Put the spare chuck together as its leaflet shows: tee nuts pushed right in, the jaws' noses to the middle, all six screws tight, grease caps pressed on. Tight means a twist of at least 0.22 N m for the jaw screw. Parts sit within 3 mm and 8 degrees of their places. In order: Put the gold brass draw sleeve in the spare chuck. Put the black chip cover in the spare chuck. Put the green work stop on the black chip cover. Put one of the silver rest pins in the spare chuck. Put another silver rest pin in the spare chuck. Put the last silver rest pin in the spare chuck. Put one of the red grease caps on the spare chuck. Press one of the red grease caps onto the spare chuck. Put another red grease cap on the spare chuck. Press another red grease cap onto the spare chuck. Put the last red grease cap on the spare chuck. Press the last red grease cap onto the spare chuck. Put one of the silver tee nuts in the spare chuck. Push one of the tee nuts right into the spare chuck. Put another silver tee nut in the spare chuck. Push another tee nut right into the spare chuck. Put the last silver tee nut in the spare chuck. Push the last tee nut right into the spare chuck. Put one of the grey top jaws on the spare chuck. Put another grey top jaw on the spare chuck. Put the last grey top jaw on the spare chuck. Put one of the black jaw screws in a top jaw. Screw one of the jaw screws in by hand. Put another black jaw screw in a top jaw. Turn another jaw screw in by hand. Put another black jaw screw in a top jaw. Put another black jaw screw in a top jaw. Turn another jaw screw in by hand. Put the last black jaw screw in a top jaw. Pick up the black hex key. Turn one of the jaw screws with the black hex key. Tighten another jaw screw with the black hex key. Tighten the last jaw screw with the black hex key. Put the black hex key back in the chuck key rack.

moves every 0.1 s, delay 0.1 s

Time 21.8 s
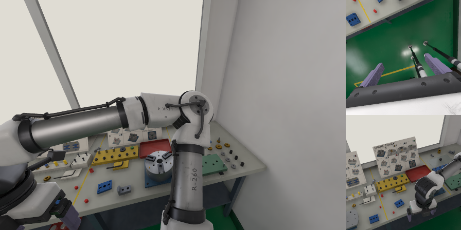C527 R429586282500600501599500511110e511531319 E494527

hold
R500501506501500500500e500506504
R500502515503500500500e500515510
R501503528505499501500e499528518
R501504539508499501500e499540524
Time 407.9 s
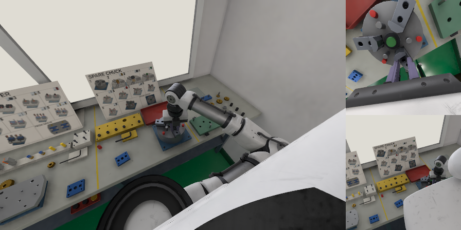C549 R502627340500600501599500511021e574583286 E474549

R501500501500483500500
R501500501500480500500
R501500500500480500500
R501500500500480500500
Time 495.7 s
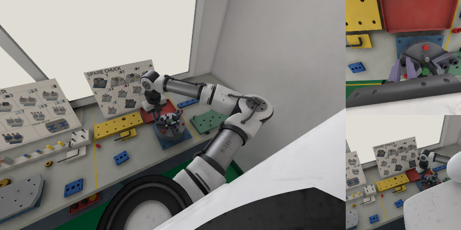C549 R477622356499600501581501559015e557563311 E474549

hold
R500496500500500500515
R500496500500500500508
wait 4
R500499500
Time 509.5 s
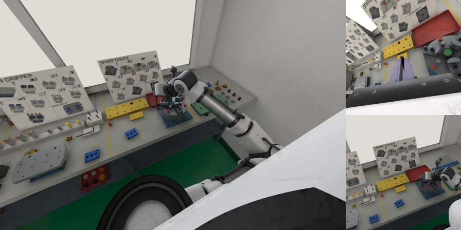C549 R480593372444562555583541538007e575590282 E474549

R521499506495512510500
R521501507494512511500
R521501507494513511500
R522502507494513511500e502509486
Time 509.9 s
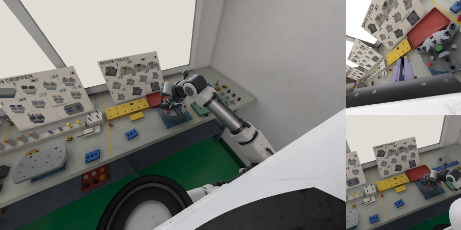C549 R489593374445558560580557519007e576596276 E474549

R522502508494512511500
R522503508494512511500
R522503508495513510500
R522503508495513510500
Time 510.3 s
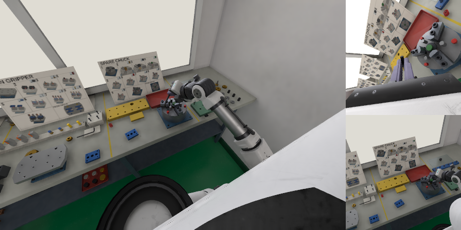C549 R498595377447555565572570499007e576600271 E474549

R522503508494512511500e501508490
R522503508494512511500
R522502508495512511500
R522502508495513511500
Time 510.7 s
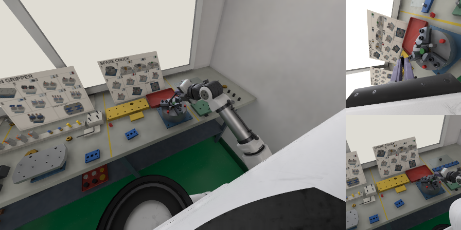C549 R508596381451552570558579482007e576604268 E474549

R522503508494513511500
R522503508494512511500e500504493
R521504507495512511500
R518505506495512510500
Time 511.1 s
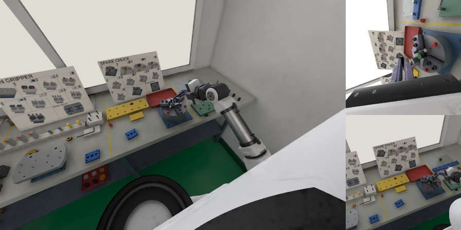C549 R517597384455550574540585466007e575607265 E474549

R516507506495512509500
R515509505495510508500
R512514504497506505500
R508518504e497509495
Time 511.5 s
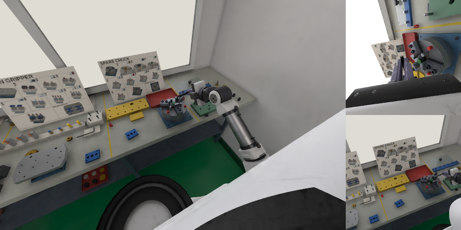C549 R523602386460550577524587456007e574610263 E474549

R503521504
R500521503
R499517501
R500510500
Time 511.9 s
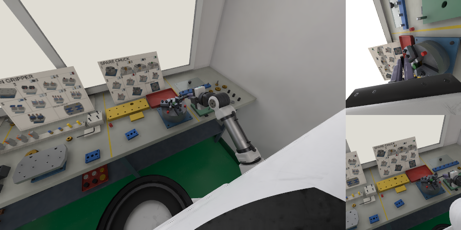C549 R524610387460550577524587456007e572615262 E474549

R500504500
hold
hold
hold
R498501502500495501500
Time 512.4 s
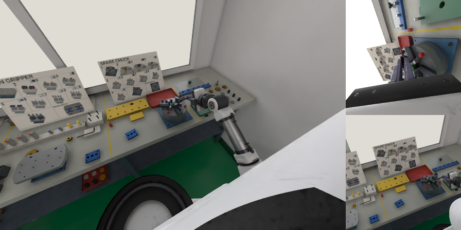C549 R524611387460550577524587456007e572616262 E474549

R497501504500490501500
R496502505500488500500e501496510
R495502505500488500500
R495502504500488500500
